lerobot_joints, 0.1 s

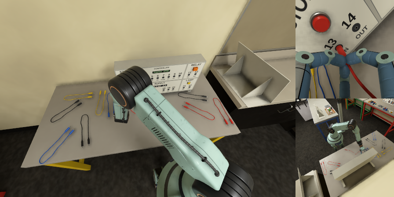R joints -39 59 104 -129 55 -25, 570 282 65, 88 -8 -46, -47 -16 -87, 2, tips 0 -6 129, 8 5 132, -10 6 132. Torso joints 320. Base. Head -9 54. Camera 40 199 762, 58 -9 -81, -15 -99 0
{"j1.pos": -39.3, "j2.pos": 59.1, "j3.pos": 104.4, "j4.pos": -129.0, "j5.pos": 55.2, "j6.pos": -25.4, "grip.pos": 1, "thumb_x.pos": 0.0, "thumb_y.pos": -6.3, "thumb_z.pos": 129.2, "index_x.pos": 8.0, "index_y.pos": 5.0, "index_z.pos": 132.3, "middle_x.pos": -9.9, "middle_y.pos": 5.5, "middle_z.pos": 132.3, "t1.pos": 320.0, "forward.pos": 0.0, "left.pos": 0.0, "turn_left.pos": 0.0, "pan.pos": -8.7, "tilt.pos": 54.4}

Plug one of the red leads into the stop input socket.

{"j1.pos": -39.3, "j2.pos": 59.0, "j3.pos": 104.6, "j4.pos": -129.2, "j5.pos": 55.5, "j6.pos": -25.1, "grip.pos": 14, "thumb_x.pos": 0.0, "thumb_y.pos": -19.3, "thumb_z.pos": 132.2, "index_x.pos": 17.0, "index_y.pos": 10.0, "index_z.pos": 132.3, "middle_x.pos": -16.9, "middle_y.pos": 9.5, "middle_z.pos": 132.3, "t1.pos": 320.1, "forward.pos": -0.1, "left.pos": -0.2, "turn_left.pos": 0.0, "pan.pos": -8.5, "tilt.pos": 54.3}
